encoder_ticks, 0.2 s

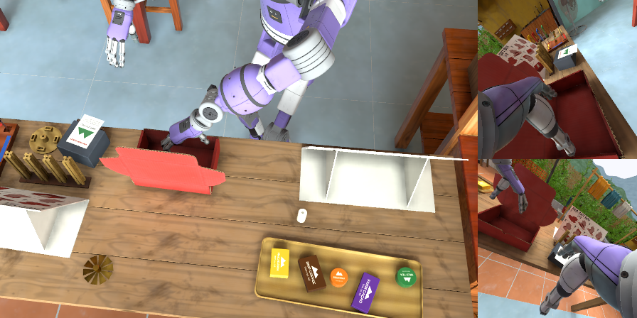R joints 21 63 11 130 64 -72 14, 430 -294 1007, 9 3 -100, 94 33 9, 96, tips 15 -12 123, 21 104 125, 4 106 125, -12 106 121. L joints 136 22 -141 96 93 -17 28, 546 46 935, -4 4 -100, -71 70 6, 96, tips 15 12 123, 21 -104 125, 4 -106 126, -12 -106 121. Torso joints 455. Base. Camera 1006 626 2142, -37 -31 -88, -61 79 -2
2290,2769,2174,3529,2773,1229,2207,96,15,-12,123,21,104,125,4,106,125,-12,106,121,3595,2298,449,3135,3103,1854,2368,96,15,12,123,21,-104,125,4,-106,126,-12,-106,121,455,0,0,2048

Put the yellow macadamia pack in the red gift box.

2294,2770,2170,3531,2771,1227,2211,96,15,-12,123,21,106,125,4,107,125,-12,107,121,3596,2300,449,3136,3102,1855,2368,96,15,12,123,21,-106,124,4,-106,125,-12,-107,121,455,-2,33,2009
